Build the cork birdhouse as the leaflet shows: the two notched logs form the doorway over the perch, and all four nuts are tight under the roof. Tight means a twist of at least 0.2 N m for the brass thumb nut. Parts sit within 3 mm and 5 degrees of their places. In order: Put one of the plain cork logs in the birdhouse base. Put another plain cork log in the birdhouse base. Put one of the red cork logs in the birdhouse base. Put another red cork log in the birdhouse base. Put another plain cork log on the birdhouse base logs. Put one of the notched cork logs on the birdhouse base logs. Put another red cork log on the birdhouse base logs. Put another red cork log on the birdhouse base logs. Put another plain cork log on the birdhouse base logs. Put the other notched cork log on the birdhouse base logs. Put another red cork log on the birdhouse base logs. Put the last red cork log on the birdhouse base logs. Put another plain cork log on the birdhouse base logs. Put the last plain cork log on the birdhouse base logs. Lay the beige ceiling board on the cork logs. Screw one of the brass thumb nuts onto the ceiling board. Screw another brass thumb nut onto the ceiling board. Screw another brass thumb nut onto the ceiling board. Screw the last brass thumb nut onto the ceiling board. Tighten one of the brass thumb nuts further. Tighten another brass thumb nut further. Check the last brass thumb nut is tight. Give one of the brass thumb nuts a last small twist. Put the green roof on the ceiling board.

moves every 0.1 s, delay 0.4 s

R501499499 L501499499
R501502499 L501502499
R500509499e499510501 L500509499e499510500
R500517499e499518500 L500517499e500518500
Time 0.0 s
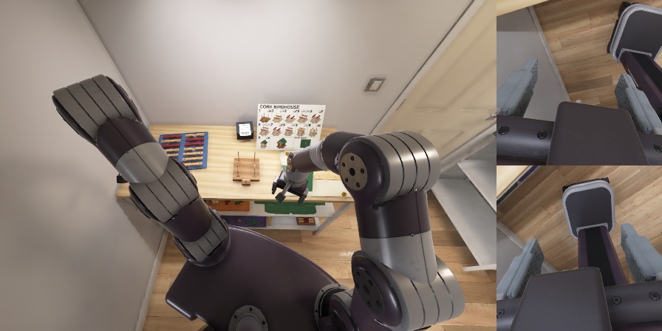C555 R541662327500600500590500456094e550549285 L411655343500600500590500456094e444545310 E526555

R501522499e500522500 L501521499e499522500
R501523499e500522501 L501522499e499522501
R501521498e500521500 L501521498e499521500
R501515498e500518497 L501515498e501518498
R500506499e500510497 L501506498e502510498
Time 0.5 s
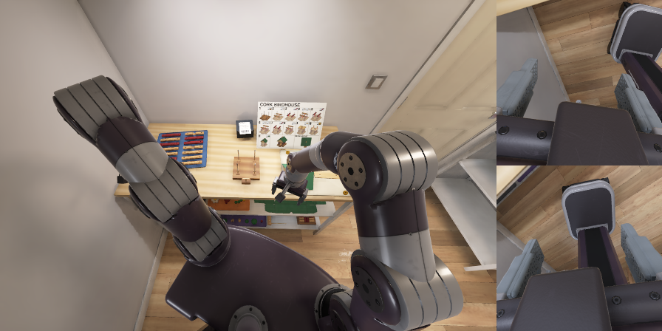C555 R541663327500600500590500456094e549550286 L411656343500600500590500456094e443546310 E526555

hold
hold
hold
hold
R501500499
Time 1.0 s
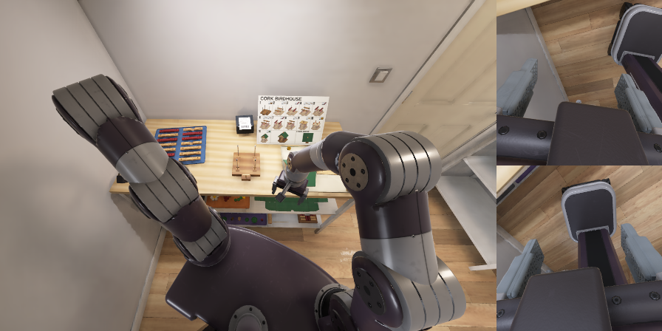C555 R541661327500600500590500456094e550549285 L411654343500600500590500456094e444545310 E526555

B498503496
B495510488
B492518478
B488525469
B485532460
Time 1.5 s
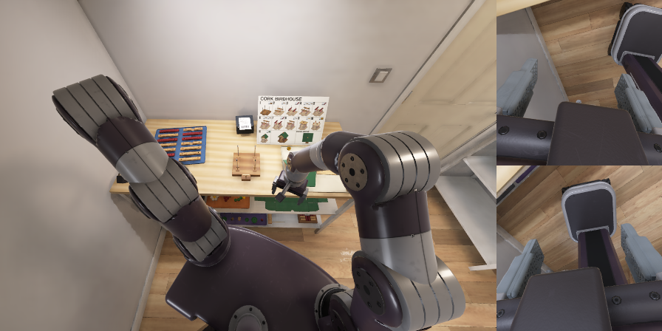C555 R541662327500600500590500456094e549549285 L410655343500600500590500456094e443545310 E526555

B482539452
B479545445
B478549439
B477554434
B475558429
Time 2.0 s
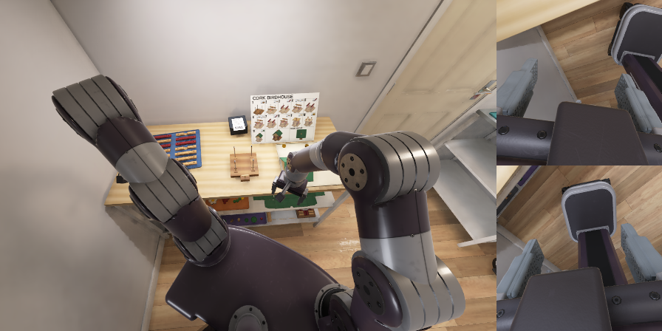C555 R540662327500600500590500456094e549549285 L410654343500600500590500456094e443545310 E526555

B474560426
B473562424
B473563423
B474562424
B474561425
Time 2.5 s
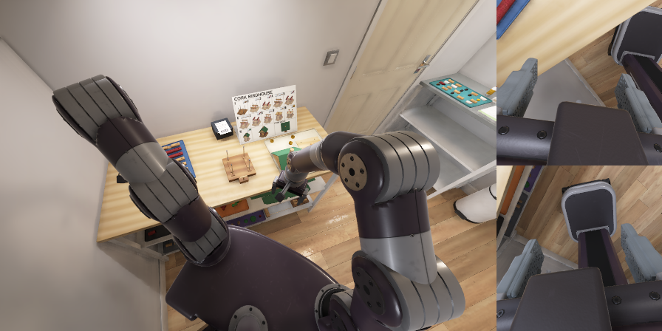C555 R541662327500600500590500456094e549549286 L410655343500600500590500456094e443545311 E526555

L502499501 B474559428
B476556432
B477552436
B479547443
B481541450
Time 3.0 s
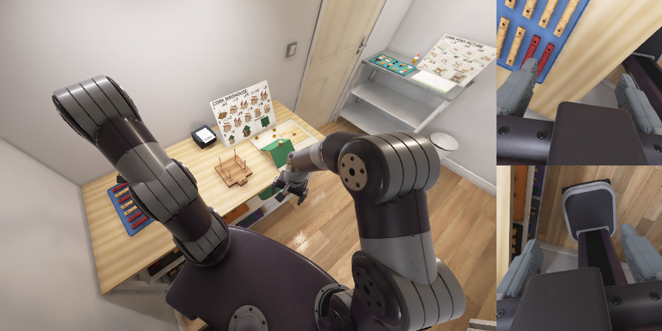C555 R541662327500600500590500456094e550549286 L411655343500600500590500456094e444545310 E526555

B484534457
B487527466
B491520475
B494513484
B497505493
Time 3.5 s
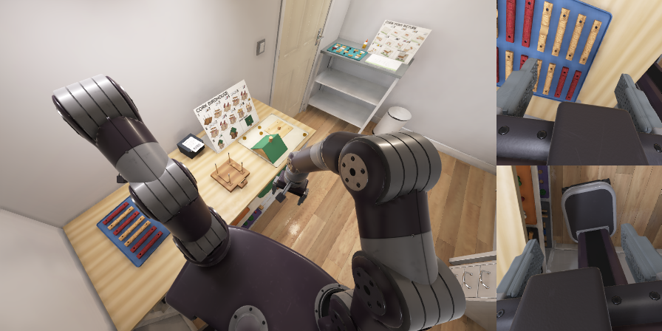C555 R542662327500600500590500456094e551549285 L411655343500600500590500456094e445545310 E526555

hold
hold
hold
hold
hold
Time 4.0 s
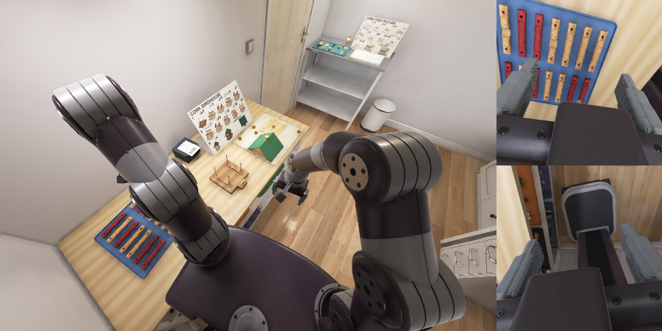C555 R542662327500600500590500456094e550549285 L411655342500600500590500456094e445545310 E526555

hold
hold
hold
L491515484500500500460
L480531469500501500460
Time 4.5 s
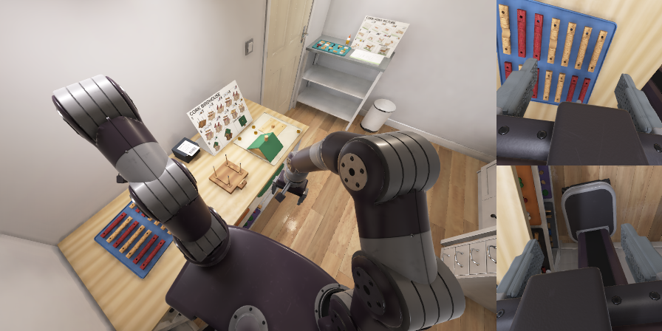C555 R541662327500600500590500456094e550549285 L411655343500600500590500456094e444545310 E526555

L478537463500501500460
L479538463500501501474
L478536463500501501500
L476535463500501501500
L476534463
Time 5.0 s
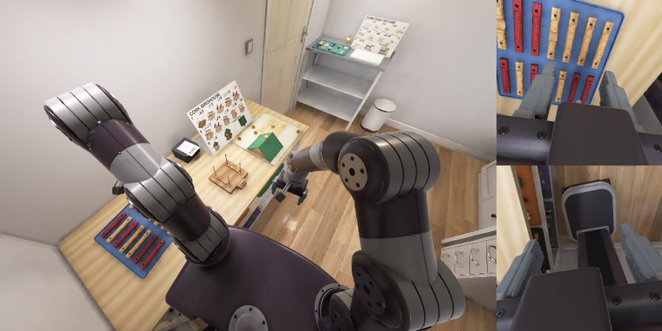C555 R541662327500600500590500456094e549549285 L404666332501600500589499455053e435551309 E526555

L477535463500501501500
L477534464
L478534465499501501500
L478534466
L478535466500501502500
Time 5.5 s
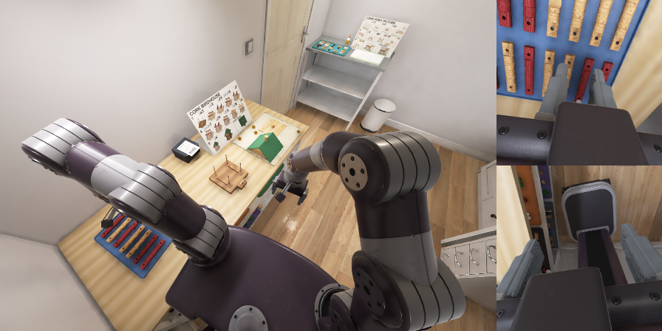C555 R541662327500600500590500456094e550549285 L391686313501600501588499453028e417565302 E526555

L482530472
L488524479499501501500
L495519488
L499515494
L501508498
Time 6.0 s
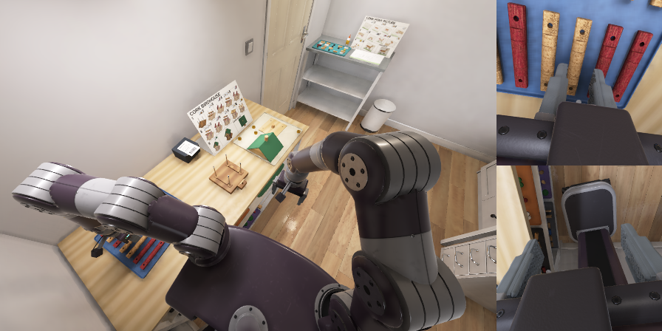C555 R541662327500600500590500456094e550549285 L379705296501600501588500452028e405583291 E526555

hold
hold
hold
hold
hold
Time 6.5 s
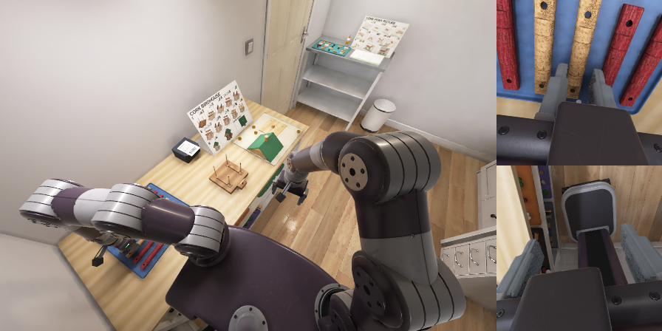C555 R541662327500600500590500456094e550549285 L377712292500600500587500451028e402589289 E526555

L501498499
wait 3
L500507500
L499514501
L500516501
L501515501
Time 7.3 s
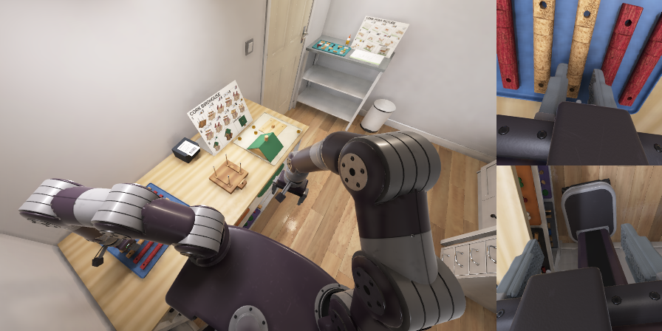C555 R541662327500600500590500456094e550549285 L377712292500600500587500451028e402589289 E526555

L501509501
L501503500501500501491
hold
L501499500500500500500
L501499500
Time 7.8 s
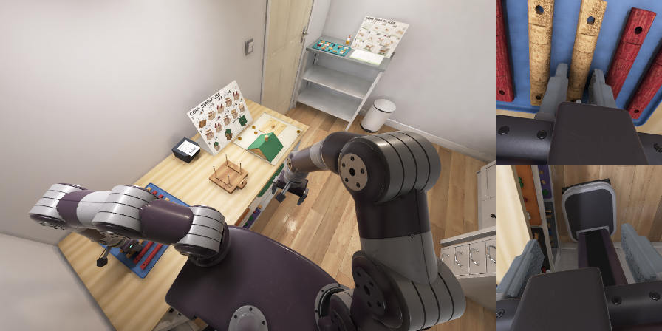C555 R541662327500600500590500456094e550549285 L377719293500600500587500451028e401596290 E526555

L501497500500500500497
L502487500
L505476501500498500500
L516474511500494500500
L528477523500492500500
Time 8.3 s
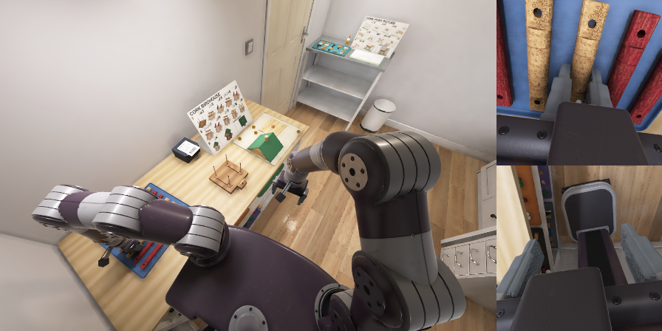C555 R541662327500600500590500456094e550549285 L377720293500600500587500451021e401596289 E526555

L538481529500499500500
L543485531500508499500
L544486532500513499500
L542486531500516499500
L541486530500517499500
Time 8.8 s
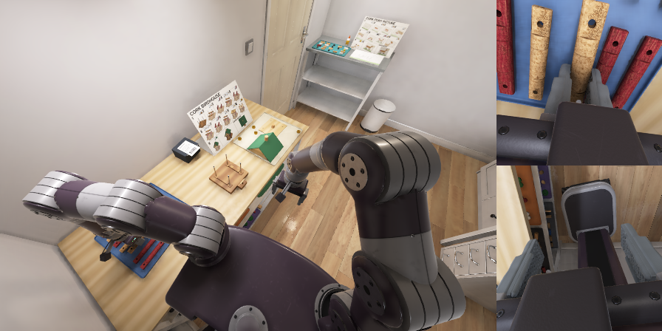C555 R541662327500600500590500456094e550549286 L386708300499600500591501458021e407583297 E526555

Re500500501 L540486530500517499500e533487525
Re500500502 L541488530500517500500e539490522
L543489531500517500500e536491524
L542489531500517499500e533490526
L542488532500517499500e534490525
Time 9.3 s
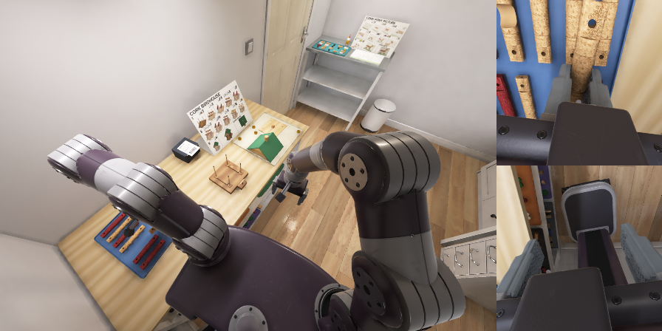C555 R541662327500600500590500456094e550549285 L408700317499600500576500435021e421574312 E526555

L540488531500516499500
L539486530500516499500
L541485531501517500500
L543485530501517499500
L543486530500516499500
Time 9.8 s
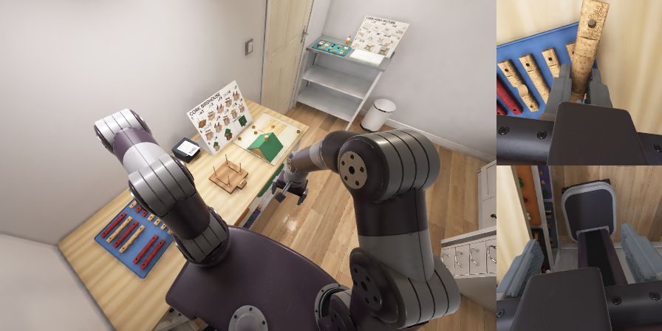C555 R541662327500600500590500456094e549549286 L431694334499600500552500414021e441568325 E526555

L542489530500513499500
L540492531501505499500
L539493532501495499500
L539495531501482499500
L539497527500471499500
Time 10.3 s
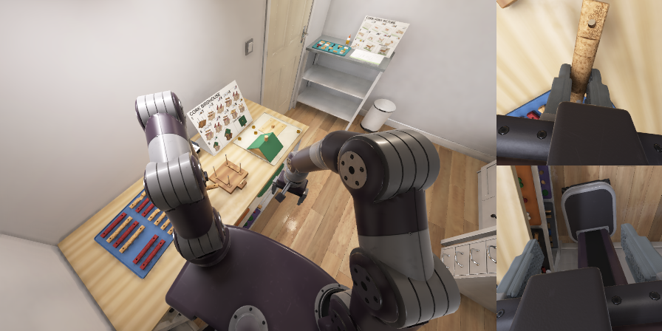C555 R541662327500600500590500456094e549549286 L453687351499600500524500403021e461563332 E526555

L538497526501465499500
L534498525501464499500
L526502519501470499500
L519506514501478499500
L510509507500488499500
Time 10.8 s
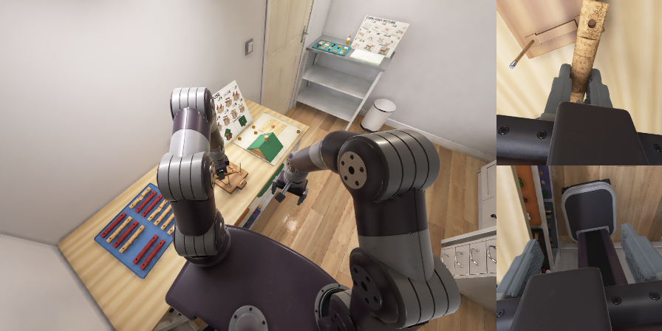C555 R541662327500600500590500456094e549549285 L474684368499600500551500414021e476565337 E526555

L504510501500495499500
hold
L501501499
hold
hold
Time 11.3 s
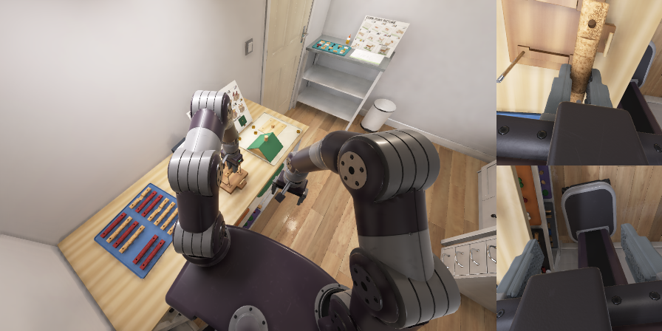C555 R541662327500600500590500456094e549549285 L484688376499600499582500442021e481571341 E526555

L498499499501502500500
L496500500501503500500
L496501500
L498502499
L500503499
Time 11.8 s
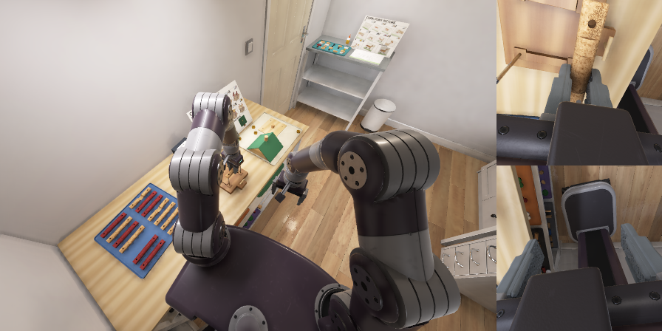C555 R541662327500600500590500456094e549549285 L484689376500600500581500442021e480571342 E526555

L501503499
L501504498
L500505498
L500503499
L500500499
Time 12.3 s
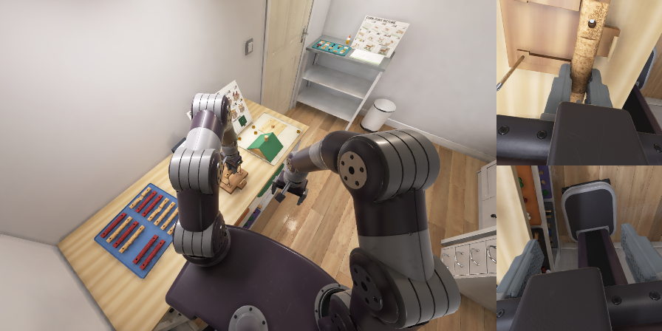C555 R541662327500600500590500456094e549549285 L483691377500600500581500441021e480572342 E526555

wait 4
L500498498
hold
hold
L500513498
L500527498
L500531498500500500506
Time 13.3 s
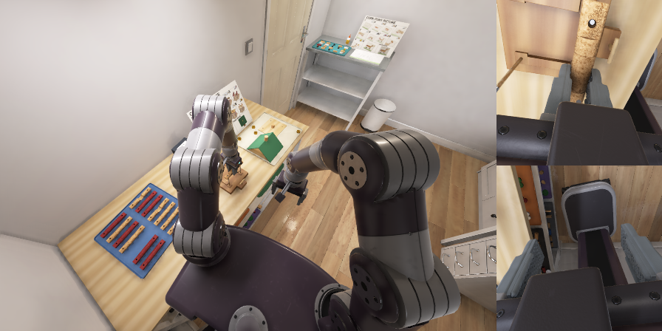C555 R541662327500600500590500456094e549549285 L483692377500600501581501441021e480573343 E526555

L500529498
L500527498
L500524498
L501520498
L501515499500500500515
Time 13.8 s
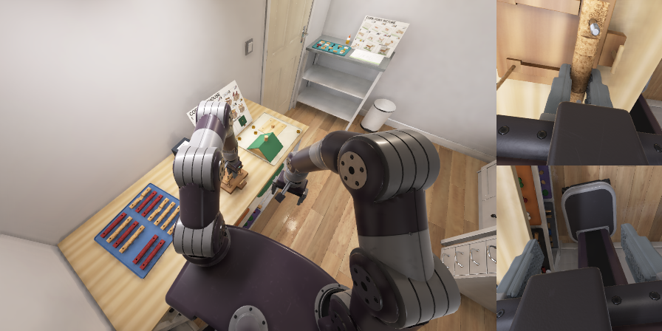C555 R541662327500600500590500456094e549549285 L483703376500600500581500441022e480584347 E526555

L501507499500500500509
hold
hold
L500496499
L500479499
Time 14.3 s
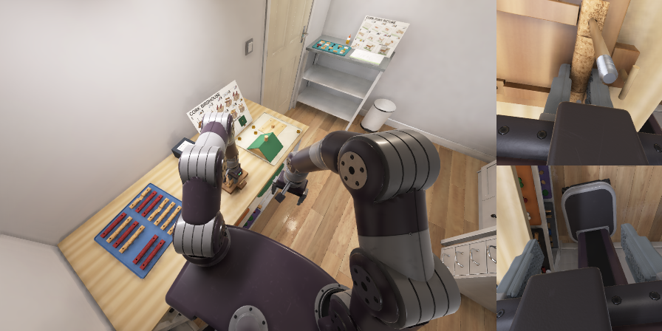C555 R541662327500600500590500456094e549549285 L483715376500600500581500441036e480593350 E526555

L501460499
L502452499
L501453498499501500500
L494458495499504500500
L485466491500509500500
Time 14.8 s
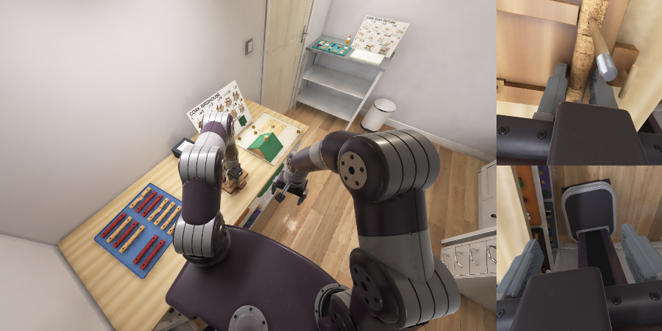C555 R541662327500600500590500456094e549549285 L483709376500600501581500441030e480585347 E526555

L473478486500517500500
L463490481499522501503
L458499476499522501500
L457504473500519500495
L455507473500513500500
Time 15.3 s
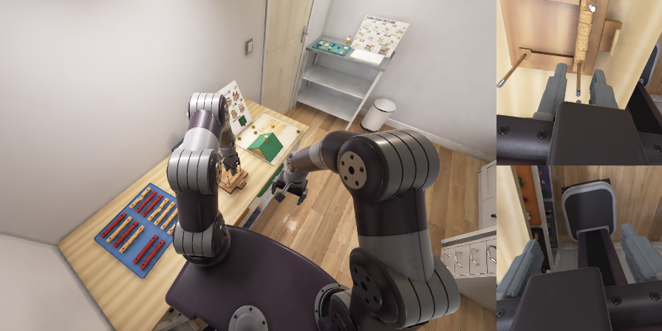C555 R541662327500600500590500456094e549549286 L478687374500600501574501433030e475568339 E526555

L455509473
L455512473500496501500
L455513474500490502500
L455513474499488501500
L455513475500487501500
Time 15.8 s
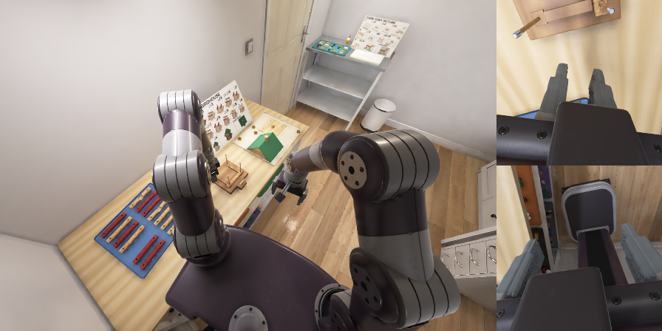C555 R541662327500600500590500456094e549549286 L455689361501600501548500412028e458567335 E526555

L456514474500487501500
L457514474500487501500
L457514475500486502500
L457515476499486502500
L457514476499487501500
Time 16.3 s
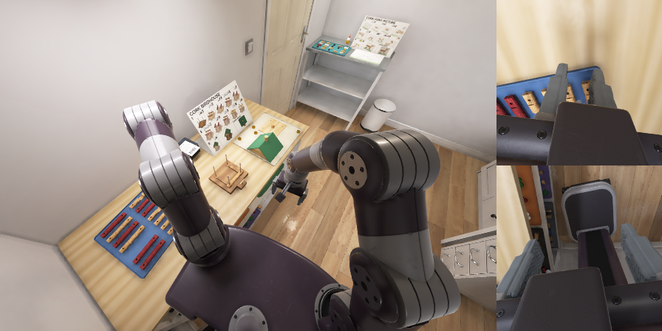C555 R541662327500600500590500456094e549549286 L430696348501600501564500423028e439573329 E526555

L457512475500487501500
L464511479500489501500
L473511484500492501500
L485512490
L495512496500498501500
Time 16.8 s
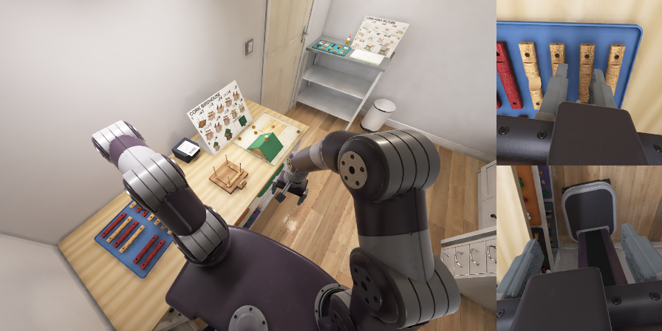C555 R541662327500600500590500456094e550549286 L406705335501600500581499442028e421582319 E526555

L499507498
hold
hold
hold
L502502498
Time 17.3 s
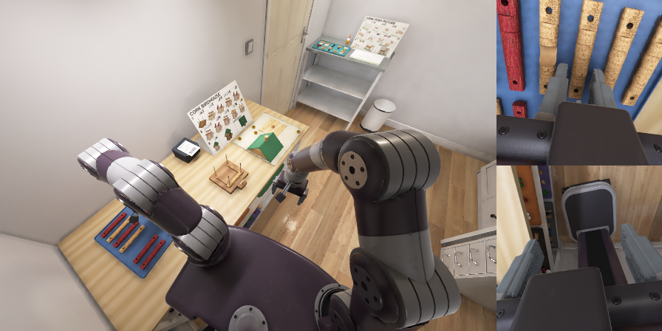C555 R541662327500600500590500456094e550549286 L397711329501600500587500450028e416588316 E526555

L503505496
L502508497
L500511498
L501513498
L501512498
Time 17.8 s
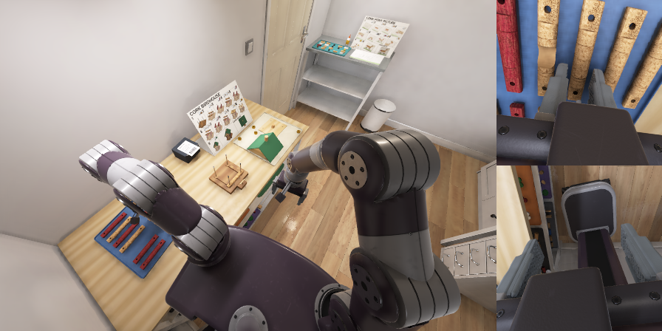C555 R541662327500600500590500456094e550549286 L397713328500600500587500451028e416589316 E526555

L501508499
L501503499
L501500499
hold
L500499499500500501491
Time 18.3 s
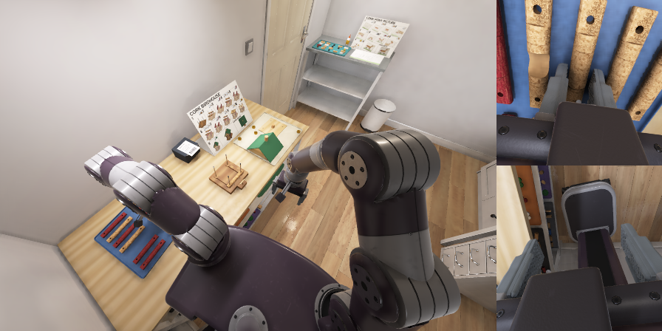C555 R541662327500600500590500456094e550549286 L397720328500600500587500451028e414595317 E526555

hold
hold
hold
L501497500
L503487501500501500497
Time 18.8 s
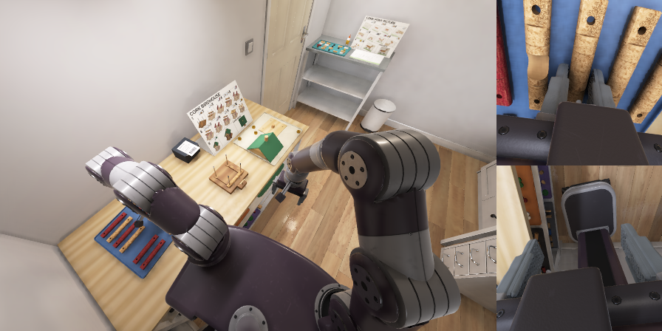C555 R541662327500600500590500456094e550549286 L397720328499600500587501451021e414596317 E526555

L507477503500502500500
L515473512500505500500
L524472522500509499500
L530473528500512499500
L534474530500513500500
L535474531500511500500
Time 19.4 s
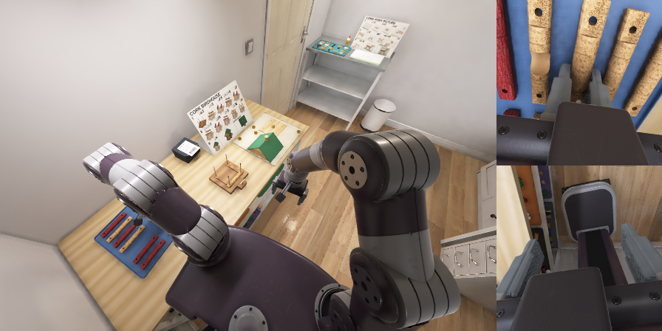C555 R541662327500600500590500456094e550549286 L399713329499600500586501448021e418588318 E526555

L535475532500509499500
L534476534500507499500
L533476536500505499500
L534478534500501499500
L536480533501498499500
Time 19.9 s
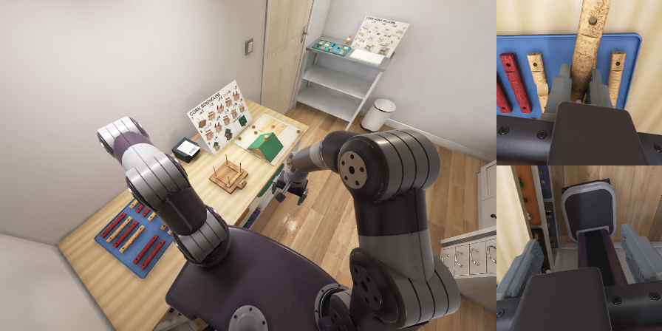C555 R541662327500600500590500456094e549549286 L416699345499600500573501432021e434575328 E526555

L538484532501497499500
L539488533501496499500
L540493533500494499500
L541496535500493499500
L539496535501493499500
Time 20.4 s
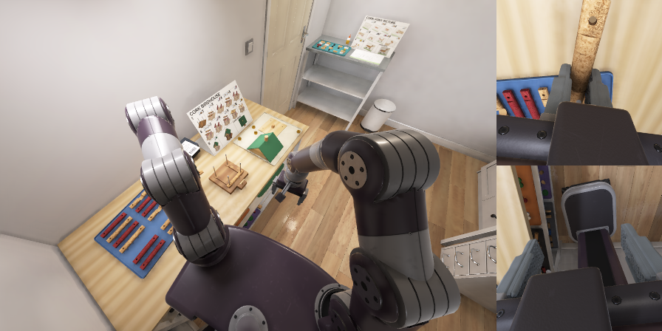C555 R541662327500600500590500456094e549549286 L435687364499600500571501429021e451568335 E526555

L536496531501493499500
L528500525501495499500
L519505518501496499500
L510509510
L504510504
